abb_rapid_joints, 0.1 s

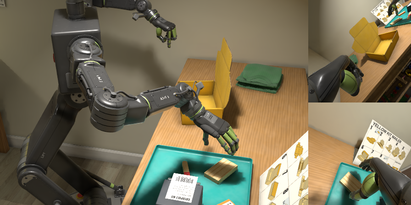R joints 79 84 -95 122 33 -67 97, 451 -417 949, 19 2 -98, 76 -64 14, 84, tips 15 -3 124, 21 97 125, 4 96 125, -13 97 122, -28 97 106. L joints 58 90 -62 119 107 -37 -25, 425 296 1022, 19 -18 -97, -70 66 -26, 0, tips 21 -44 81, 18 -48 125, 6 -43 74, -10 -40 67, -22 -38 60. Torso joints 446. Base. Camera 67 -1422 1732, 14 85 -50, 98 -17 -2
T_ROB_R: MoveAbsJ [79.3,83.9,-95.2,122.5,33.5,-67.5,96.9], vmax, fine, tool0;
T_ROB_R: g_MoveTo 84.5;
T_ROB_R: Set_thumb [14.6,-2.9,124.2];
T_ROB_R: Set_index [21.3,96.6,125.4];
T_ROB_R: Set_middle [4.1,96.5,125.1];
T_ROB_R: Set_ring [-12.6,97.3,121.7];
T_ROB_R: Set_little [-28.2,97.4,106.0];
T_ROB_L: MoveAbsJ [58.2,90.0,-62.3,119.0,107.4,-36.7,-24.5], vmax, fine, tool0;
T_ROB_L: g_MoveTo 0.0;
T_ROB_L: Set_thumb [21.5,-44.2,80.6];
T_ROB_L: Set_index [17.6,-47.9,124.6];
T_ROB_L: Set_middle [6.4,-43.4,74.3];
T_ROB_L: Set_ring [-9.8,-39.9,66.6];
T_ROB_L: Set_little [-22.0,-38.3,59.8];
Set_torso [445.6];
Set_base [0.0,0.0,0.0];

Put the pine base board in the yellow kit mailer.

T_ROB_R: MoveAbsJ [79.6,79.5,-94.5,118.2,38.6,-74.8,97.9], vmax, fine, tool0;
T_ROB_R: Set_middle [4.1,96.6,125.1];
T_ROB_R: Set_ring [-12.5,97.8,121.7];
T_ROB_R: Set_little [-28.2,97.5,106.0];
T_ROB_L: Set_thumb [21.5,-44.3,80.7];
T_ROB_L: Set_index [17.2,-47.8,124.8];
T_ROB_L: Set_middle [6.4,-43.4,74.2];
T_ROB_L: Set_ring [-9.8,-39.9,66.5];
T_ROB_L: Set_little [-22.0,-38.3,59.7];
